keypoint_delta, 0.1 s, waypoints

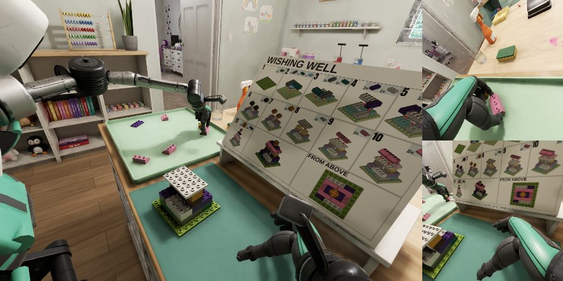R 109 329 233, -49 72 50, 72 0 70, 96, tips 15 -12 123, 21 106 124, 4 106 125, -13 107 122, -28 104 102. L -13 366 779, 0 100 0, -26 0 -97, 27, tips 15 -18 124, 15 -75 125, 6 -43 66, -10 -40 59, -21 -40 53. Camera 393, 2 48 88, 100 -4 0

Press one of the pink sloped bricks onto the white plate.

R499499501502502498502501498 L500481500504500515497500486t501485497i502514497m500499497r500499499l500499498
